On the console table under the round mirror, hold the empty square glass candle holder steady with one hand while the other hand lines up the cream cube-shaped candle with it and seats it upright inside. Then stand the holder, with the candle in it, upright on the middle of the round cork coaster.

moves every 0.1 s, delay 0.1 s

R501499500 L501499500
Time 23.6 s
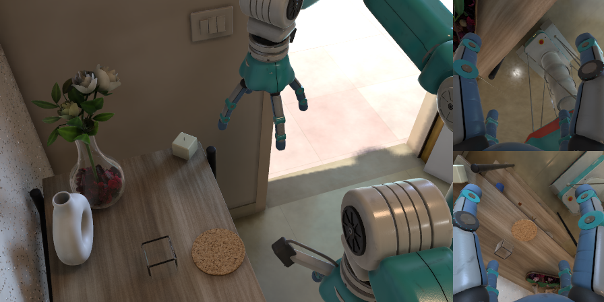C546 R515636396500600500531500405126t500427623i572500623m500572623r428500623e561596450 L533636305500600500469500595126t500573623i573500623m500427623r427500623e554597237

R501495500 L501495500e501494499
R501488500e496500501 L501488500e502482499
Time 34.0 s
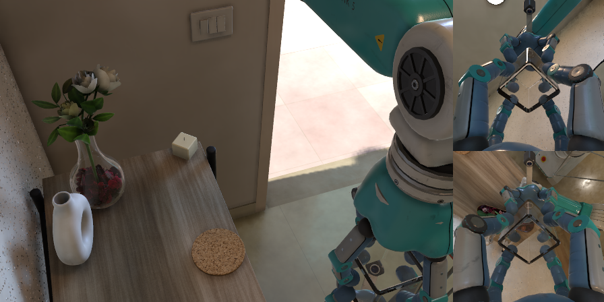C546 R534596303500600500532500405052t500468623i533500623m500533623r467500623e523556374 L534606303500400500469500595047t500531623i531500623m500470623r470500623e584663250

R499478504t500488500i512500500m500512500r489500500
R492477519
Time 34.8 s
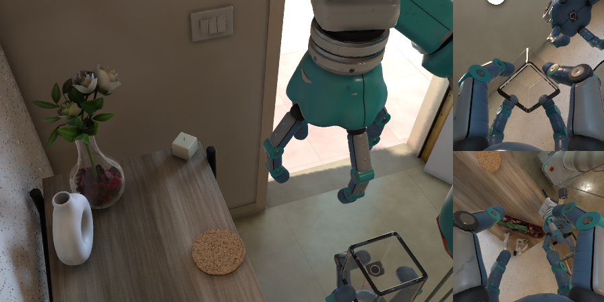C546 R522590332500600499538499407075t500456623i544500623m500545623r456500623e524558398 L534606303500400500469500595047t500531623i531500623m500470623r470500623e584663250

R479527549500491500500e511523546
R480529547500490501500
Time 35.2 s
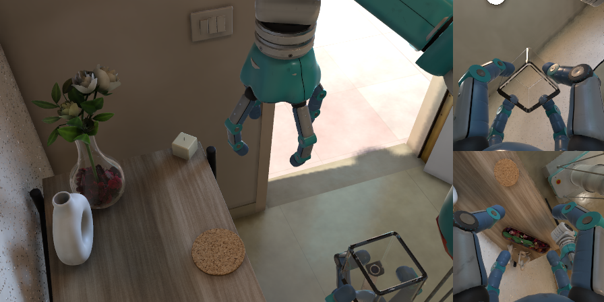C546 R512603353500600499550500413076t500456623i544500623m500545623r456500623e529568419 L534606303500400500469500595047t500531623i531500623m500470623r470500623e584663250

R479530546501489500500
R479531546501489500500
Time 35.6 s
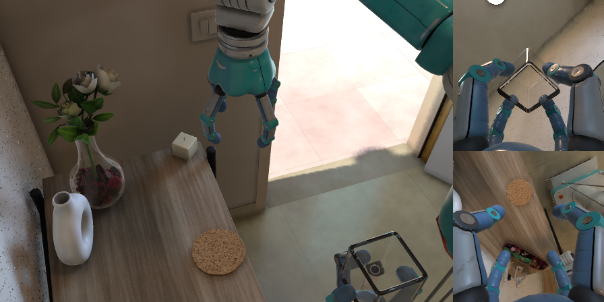C546 R503617373501600500563499423076t500456623i544500623m500545623r456500623e538576433 L534606303500400500469500595047t500531623i531500623m500470623r470500623e584663250

R479531547500488501500
R479531546500489500500
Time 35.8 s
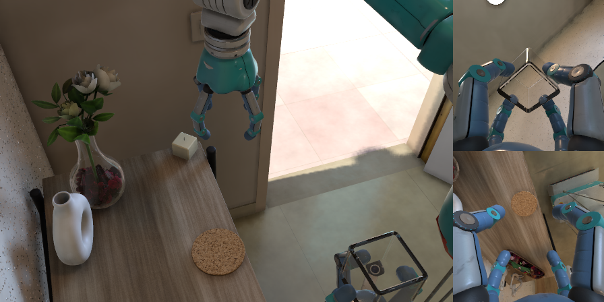C546 R499624383500600500570500429076t500456623i544500623m500545623r456500623e543578438 L534606303500400500469500595047t500531623i531500623m500470623r470500623e584663250

R479531546500489500500
R479531546501489501500e511502508
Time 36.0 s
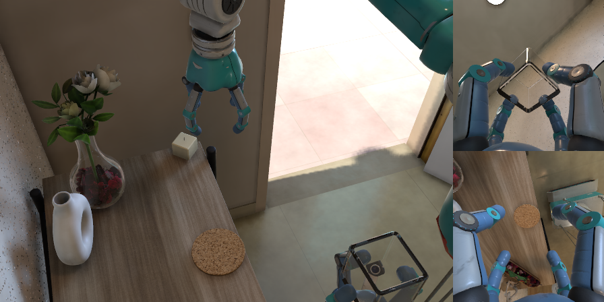C546 R494632393501600499576499435076t500456623i544500623m500545623r456500623e547579441 L534606303500400500469500595047t500531623i531500623m500470623r470500623e584663250

R480531546501490501500
R479530545500491501500
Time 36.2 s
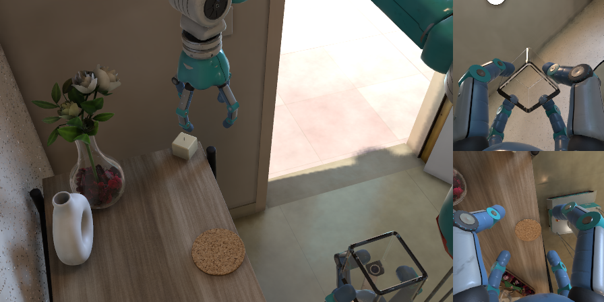C546 R489639403500600500581500441076t500456623i544500623m500545623r456500623e549580443 L534606303500400500469500595047t500531623i531500623m500470623r470500623e584663250

R479532546500491500500
R480536544500492500500
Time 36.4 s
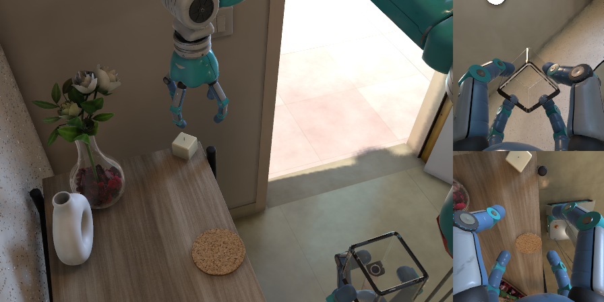C546 R485646413500600500584499446076t500456623i544500623m500545623r456500623e550582444 L534606303500400500469500595047t500531623i531500623m500470623r470500623e584663250

R483540539500493501500
R487546531500495501500
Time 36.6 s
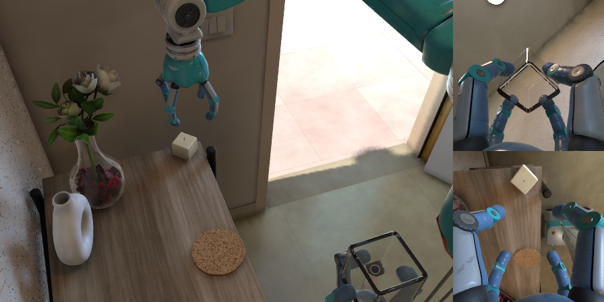C546 R481654423501600499587499451076t500456623i544500623m500545623r456500623e548584444 L534606303500400500469500595047t500531623i531500623m500470623r470500623e584663250

R491548523
R495541512 Li479501492r521501492
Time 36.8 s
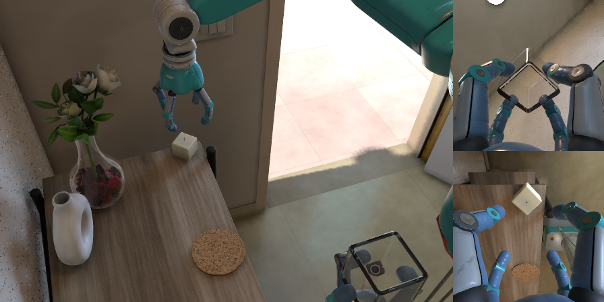C546 R478665429501600499589499454076t500456623i544500623m500545623r456500623e546588443 L534606303500400500469500595047t500531623i531500623m500470623r470500623e584663250

R498529504 Li479501492r521501492
R500514500 Li479501492r521501492
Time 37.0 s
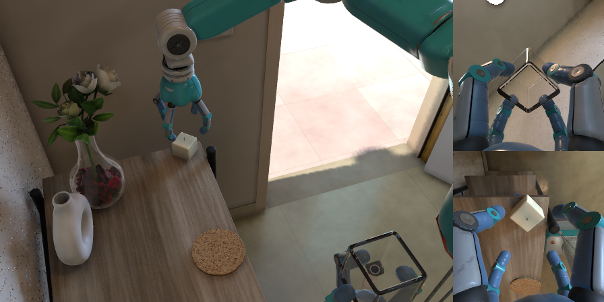C546 R477673431501600499589499454076t500456623i544500623m500545623r456500623e544593442 L534606303500400500469500595047t500531623i531500623m500470623r470500623e584663250

Li479501492r521501492
R501498500 Li479501492r521501492
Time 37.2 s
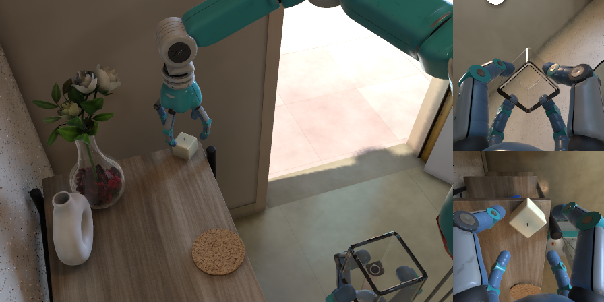C546 R477676431500600499589500454076t500456623i544500623m500545623r456500623e543595442 L534606303500400500469500595047t500531623i531500623m500470623r470500623e584663250

Li479501492r521501492
R500499500t500504500i496500500m500496500r504500500 Li479501492r521501492
R500507500t500505500i495500500m500495500r505500500 Li479501492r521501492
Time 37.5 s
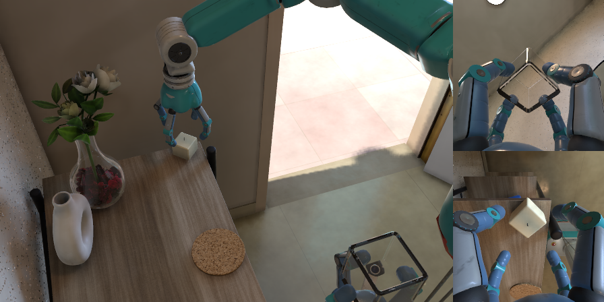C546 R477676431500600500589500454076t500456623i544500623m500545623r456500623e543595442 L534606303500400500469500595047t500531623i531500623m500470623r470500623e584663250

R499516500t500509500i491500500m500491500r509500500e494507496 Li479501492r521501492
R500521500t500512500i488500500m500488500r512500500e493507495 Li479502492r521502492
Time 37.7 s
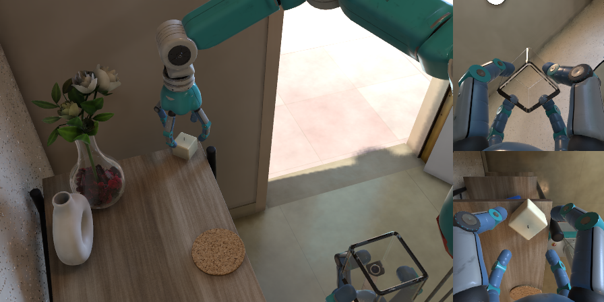C546 R477679431500600500589500454069t500459623i541500623m500542623r459500623e542595441 L534606303500400500469500595047t500531623i531500623m500470623r470500623e584663250

R500519499t500512500i488500500m500488500r512500500 Li479502492r521502492
R501511500t500512500i488500500m500488500r512500500 Lt500484495i479502492r521502492
